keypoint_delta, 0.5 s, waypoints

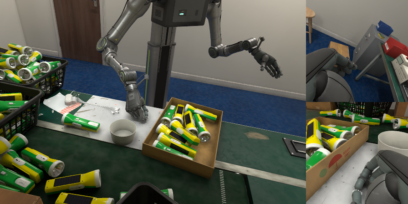R 24 632 830, 54 84 -7, -14 1 -99, 0, tips 21 43 128, 22 65 130, 8 53 76, -12 49 68, -26 49 62. L 803 441 1163, -6 49 -87, -98 -19 -4, 114, tips 18 13 147, 25 -124 148, 5 -124 149, -15 -125 145, -33 -123 122. Camera 636, 5 54 84, 100 -9 0

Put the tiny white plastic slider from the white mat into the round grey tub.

R475431468503496474496496475t501505497i501495497m500500499r500502499l500501499 L500500500500500500500500500
